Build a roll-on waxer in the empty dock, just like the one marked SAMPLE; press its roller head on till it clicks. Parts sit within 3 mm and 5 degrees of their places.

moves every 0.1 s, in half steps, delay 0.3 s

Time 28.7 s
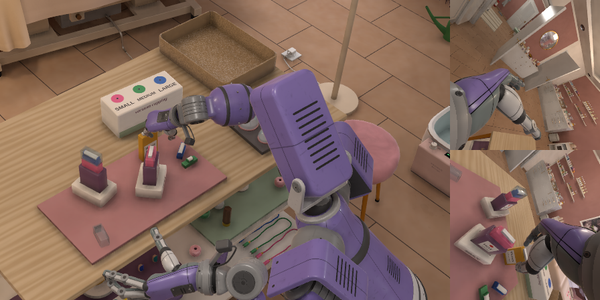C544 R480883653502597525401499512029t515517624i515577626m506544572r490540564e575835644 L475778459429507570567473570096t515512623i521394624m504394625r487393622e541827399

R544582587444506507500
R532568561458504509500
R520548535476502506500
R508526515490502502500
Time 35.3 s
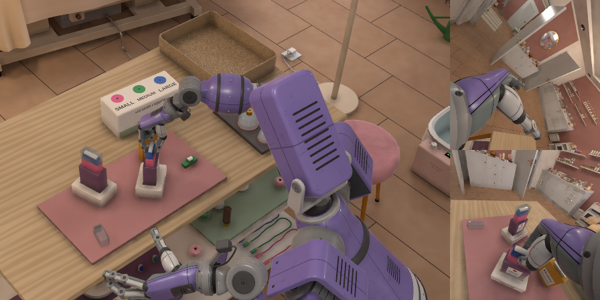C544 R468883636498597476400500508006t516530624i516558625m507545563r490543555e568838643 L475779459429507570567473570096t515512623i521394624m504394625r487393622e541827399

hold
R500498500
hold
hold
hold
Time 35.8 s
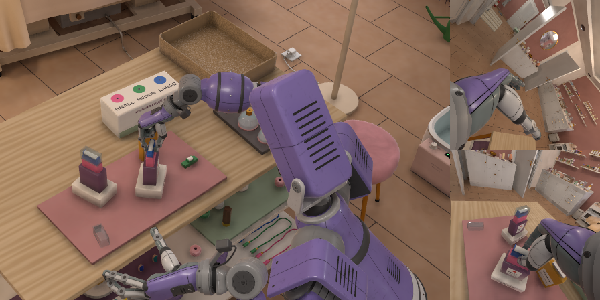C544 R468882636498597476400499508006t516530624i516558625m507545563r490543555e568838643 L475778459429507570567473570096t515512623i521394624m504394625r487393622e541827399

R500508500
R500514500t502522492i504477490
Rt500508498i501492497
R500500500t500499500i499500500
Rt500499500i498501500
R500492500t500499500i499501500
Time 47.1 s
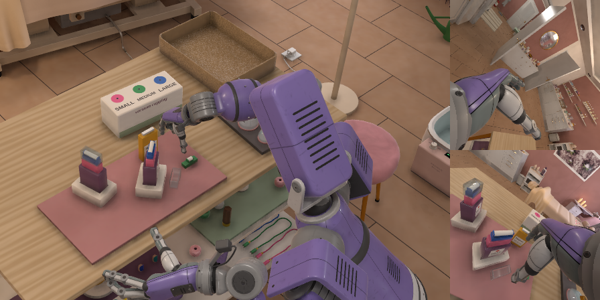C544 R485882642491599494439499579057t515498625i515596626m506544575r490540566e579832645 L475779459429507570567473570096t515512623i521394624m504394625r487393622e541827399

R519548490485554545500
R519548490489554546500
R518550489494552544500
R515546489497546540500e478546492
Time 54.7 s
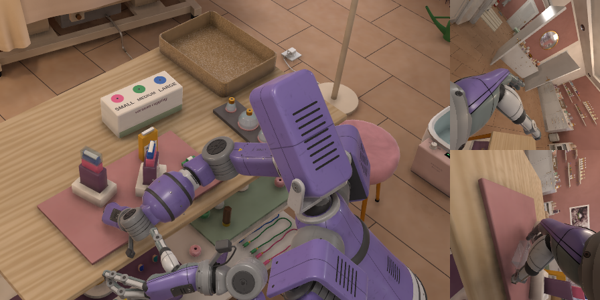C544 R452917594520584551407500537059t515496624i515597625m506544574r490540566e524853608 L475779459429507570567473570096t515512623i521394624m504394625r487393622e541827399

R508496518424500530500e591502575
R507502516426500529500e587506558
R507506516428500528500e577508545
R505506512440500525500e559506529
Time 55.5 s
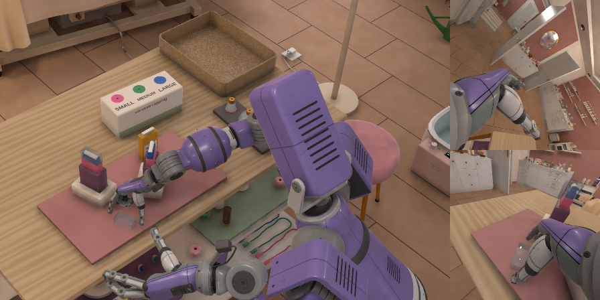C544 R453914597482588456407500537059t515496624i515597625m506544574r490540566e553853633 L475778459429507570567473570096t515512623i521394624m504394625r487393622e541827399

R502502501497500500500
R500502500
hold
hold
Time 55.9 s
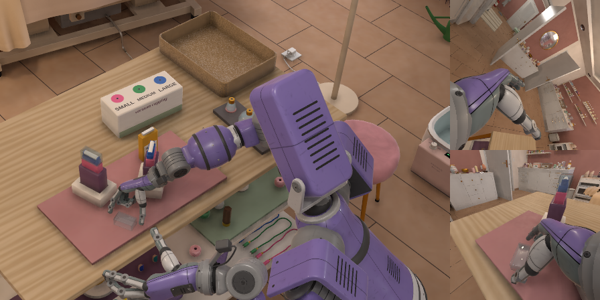C544 R453914597480585451407500537059t515496624i515597625m506544574r490540566e555853633 L475779459429507570567473570096t515512623i521394624m504394625r487393622e541827399

R501512498503500500500t500505500i500495500
R501524496504500498500
R501520496i500495500
Rt500504500i500495500
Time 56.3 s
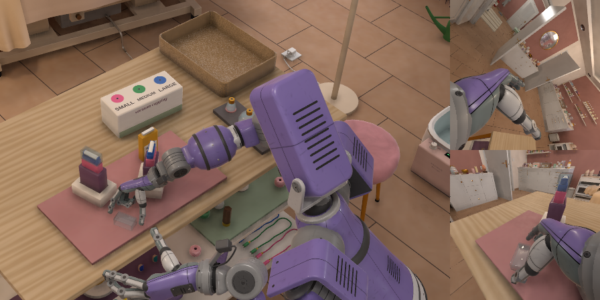C544 R453915597480585451407500538057t515498625i515595625m506544574r490540566e555854633 L475779459429507570567473570096t515512623i521394624m504394625r487393622e541827399

Rt500504500i500495500
Rt500504500i500495500
Rt500504500i500495500
Rt500504500i500495500
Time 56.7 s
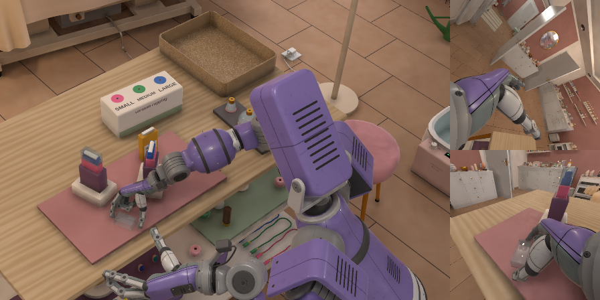C544 R454918596481586452407500538047t515503625i515588625m506544574r490540566e554855632 L475779459429507570567473570096t515512623i521394624m504394625r487393622e541827399

Rt500504500i500495500
Rt500504500i500495500
Rt500499500i500499500
Rt501504500i501495500
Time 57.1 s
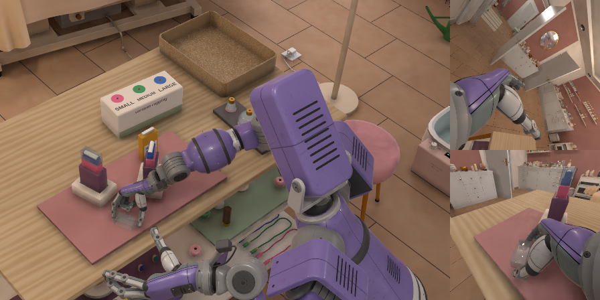C544 R454918596481586452407500538040t515508624i515582625m506544574r490540566e554855632 L475779459429507570567473570096t515512623i521394624m504394625r487393622e541827399

Rt501510499i501490499m500500497r500500497
Rt501515499i501486498
R500496500m500500497r500500497
R500476500t500516499i501485498m500500497r500500497
R500450500502500501500m500500497
R500418503504496498500m500500497r500500497
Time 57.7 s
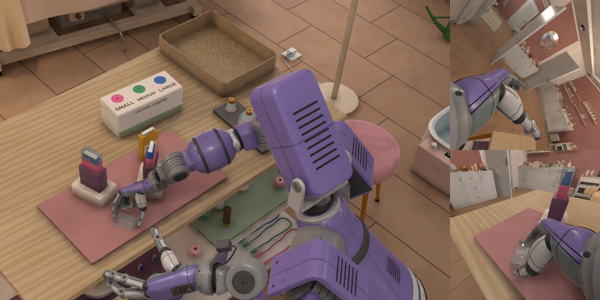C544 R454918597481586452407500538038t515509624i515580625m506544571r490540563e554855632 L475779459429507570567473570096t515512623i521394624m504394625r487393622e541827399

R500396506508490497500
R502388513521472494500m500500497r500501497
R507398519533456492500
R509422523543446492500m500500497r500501498
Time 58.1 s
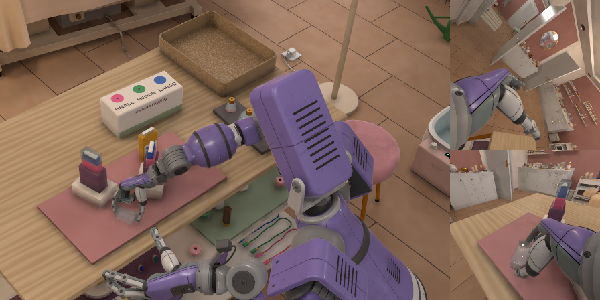C544 R454905597482587453407500536037t515509624i515580625m506544568r490540560e555848636 L475779459429507570567473570096t515512623i521394624m504394625r487393622e541827399

R510450525546444495500
R510460525548442499500e486466501
R513466524547442503500m500501499r500501499e492468503
R515466526546442511500
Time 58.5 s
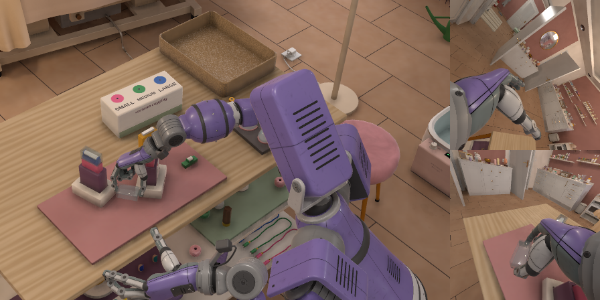C544 R456887602497596473400499507037t515509624i515580625m506544564r490542557e552839637 L475779459429507570567473570096t515512623i521394624m504394625r487393622e540827399

R518468526545442515500
R516466527544442519500
R519470527541442522500
R519470530539440528500
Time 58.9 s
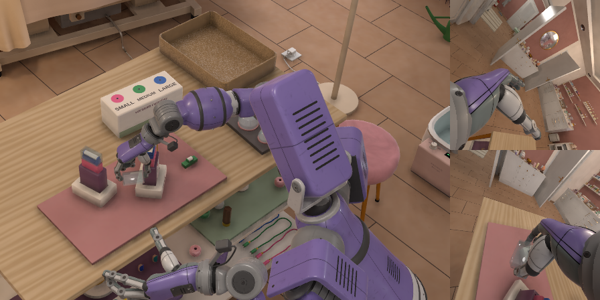C544 R459879609495599510408499460038t515509624i515580625m506545563r490543556e553833639 L475779459429507570567473570096t515512623i521394624m504394625r487393622e541827399

R521470531534442531500
R522472532530442536500
R523474535528442537500
R525482542523444538500
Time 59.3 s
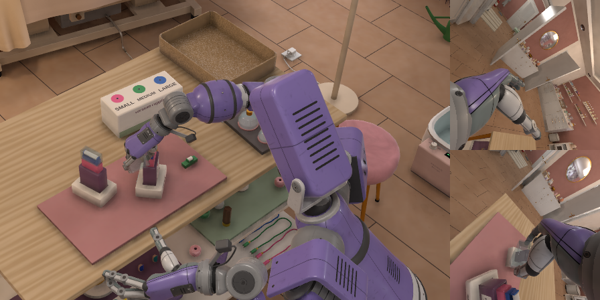C544 R462874615472592528428500430038t515509624i515580625m506545563r490543556e562831642 L475779459429507570567473570096t515512623i521394624m504394625r487393622e541827399

R523486546517450538500
R524496552513454534500
R526504559510456535500
R524510558507460532500
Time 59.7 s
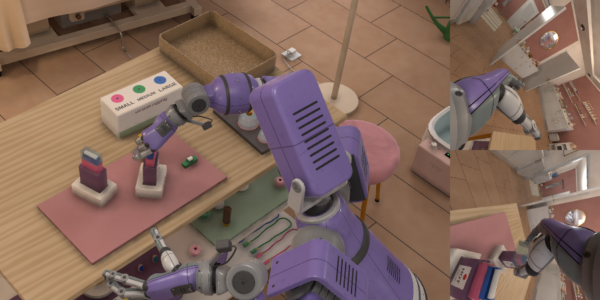C544 R466868623435572524465499406038t515509624i515580625m506545563r490543556e576829645 L475779459429507570567473570096t515512623i521394624m504394625r487393622e541827399

R516520540505472525500
R509526521503484515500
R503522508
R500510503
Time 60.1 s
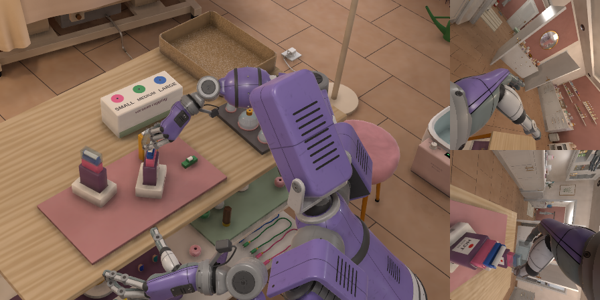C544 R470869634417555507491500400038t515509624i515580625m506545563r490543556e581830645 L475778459429507570567473570096t515512623i521394624m504394625r487393622e541827399

R500504500500498500500
hold
R500500500
hold
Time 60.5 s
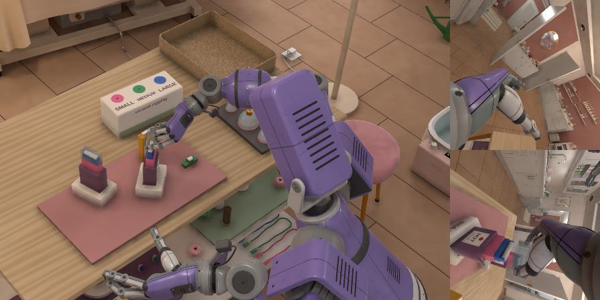C544 R470872634415553505494500400038t515509624i515580625m506545563r490543556e581831645 L475779459429507570567473570096t515512623i521394624m504394625r487393622e541827399

hold
R500508500500502503500
R500516500500502506500
R500522500500502506500e504516498
R500524500
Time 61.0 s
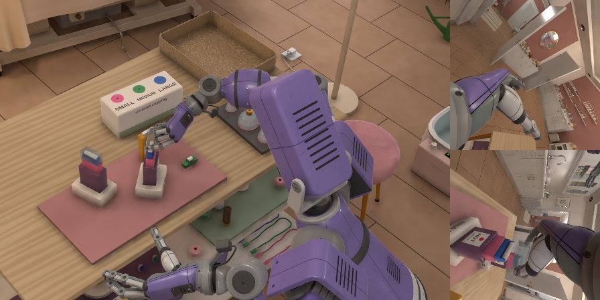C544 R470872634415553505495500400038t515509624i515580625m506545563r490543556e581831645 L475779459429507570567473570096t515512623i521394624m504394625r487393622e541827399

R500528500
R500526500
R500526500
R500522500
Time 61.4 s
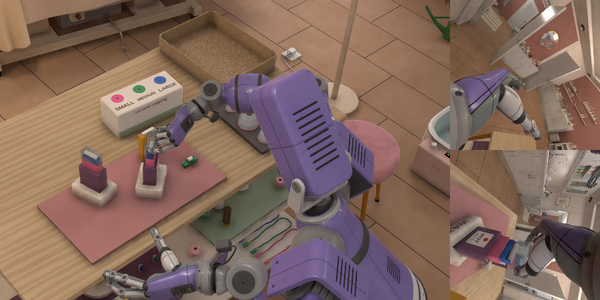C544 R470877634414550506494500400038t515509624i515580625m506545563r490543556e581834645 L475779459429507570567473570096t515512623i521394624m504394625r487393622e541827399

hold
R500504500
hold
hold
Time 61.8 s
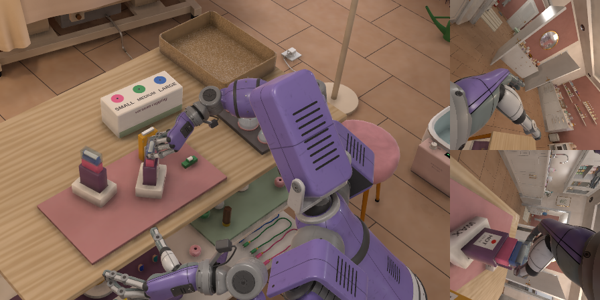C544 R470881634414550506493500400038t514509624i515580625m506545563r490543556e581836645 L475779459429507570567473570096t515512623i521394624m504394625r487393622e541827399

Rt501511499i501490499
Rt500503500i500497500
Rt500499500i500501500
Rt500499500i500501500
Rt500498500i500502500
Rt500498500i500502500
Rt500494500i500508500m500499502r500499502
Rt501490500i501513500m500499506r500499505
Rt501490500i501513500m500498507r500499505
Rt501494500m500500506r500499506
Rm500500505r500499505
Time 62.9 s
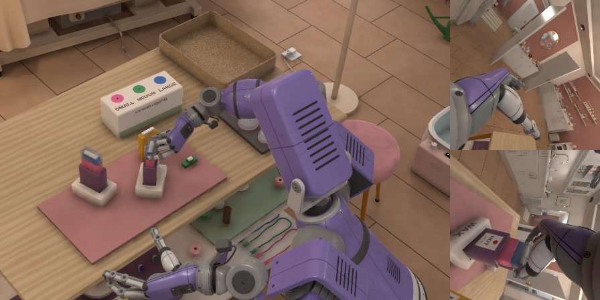C544 R470882635414550506493500400047t514503624i514587625m506544564r490542557e581836645 L475779459429507570567473570096t515512623i521394624m504394625r487393622e541827399

Rr500499504
R503494500m500500502e503504500
R508476499r500500501e516496500
R520454501t500501500m500500501
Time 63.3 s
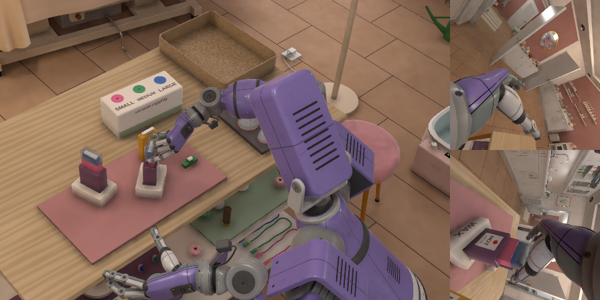C544 R470882634414550506493500400060t515495624i515598625m506543573r490540565e581836645 L475779459429507570567473570096t515512623i521394624m504394625r487393622e541827399

R542432512
R557428522
R550448524
R536474523
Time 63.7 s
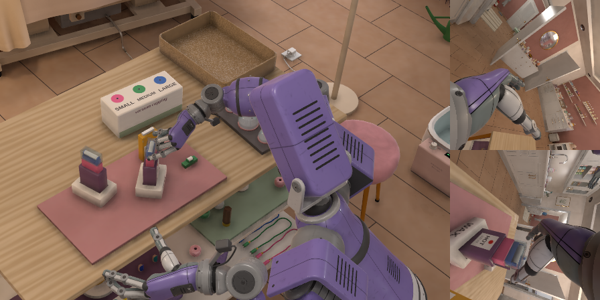C544 R475873635414550506493500400059t515496624i515598625m506543574r490540566e586831645 L475779459429507570567473570096t515512623i521394624m504394625r487393622e540827399

R530490523
R530492523e520484498
R530490523e525498498
R530488523e525502498
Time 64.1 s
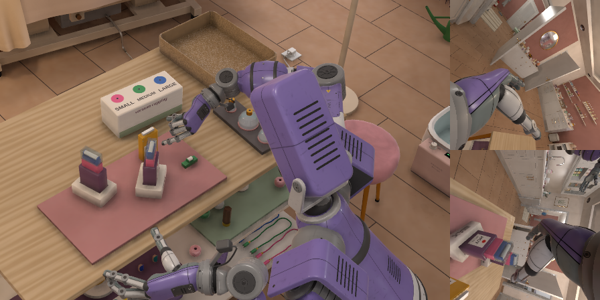C544 R483866640414550506493500400059t515496624i515598625m506543574r490540566e593820645 L475779459429507570567473570096t515512623i521394624m504394625r487393622e540828399

R533488523e523498498
R526492519e521498497
R514498512
R505498504
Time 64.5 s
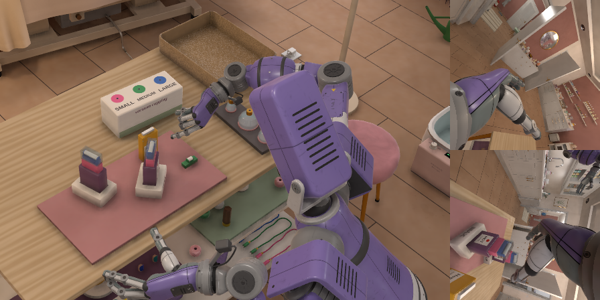C544 R489863644414550506493500400059t515496624i515598625m506543574r490540566e598819644 L476778459429507570567473570096t515512623i521394624m504394625r487393622e540827399

R502498501
hold
hold
hold
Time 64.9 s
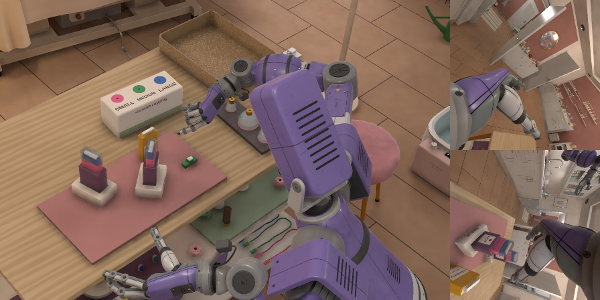C544 R492863647414550506493500400059t515496624i515598625m506543574r490540566e599819644 L475779459429507570567473570096t515512623i521394624m504394625r487393622e540828399

hold
hold
hold
hold
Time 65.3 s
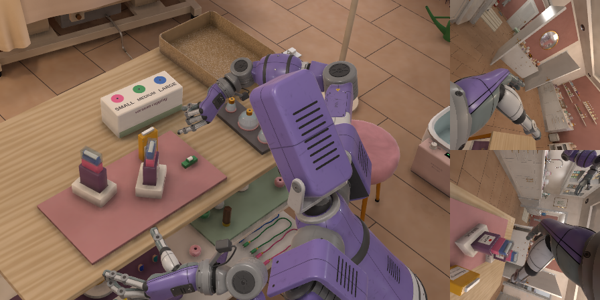C544 R492863647414550506493500400059t515496624i515598625m506543574r490540566e600819644 L475779459429507570567473570096t515512623i521394624m504394625r487393622e540828399

hold
hold
hold
hold
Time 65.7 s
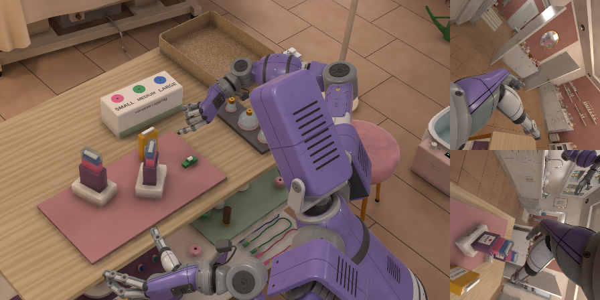C544 R492863647414550506493500400059t515496624i515598625m506543574r490540566e599819644 L475779459429507570567473570096t515512623i521394624m504394625r487393622e540828399

done
